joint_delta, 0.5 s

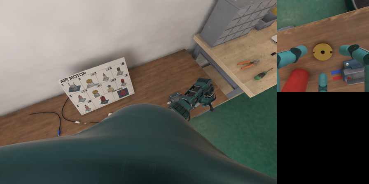R joints 38 34 53 -37 -71 -109, 441 -366 59, 0 0 -100, 21 98 1, 68, tips 0 -42 152, 37 21 152, -37 21 152. Torso joints 727. Base. Camera 91 9 840, 44 6 -90, 14 -99 0

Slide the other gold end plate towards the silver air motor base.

R495536371476570566499t500500500i500500501m500500501 B500500500
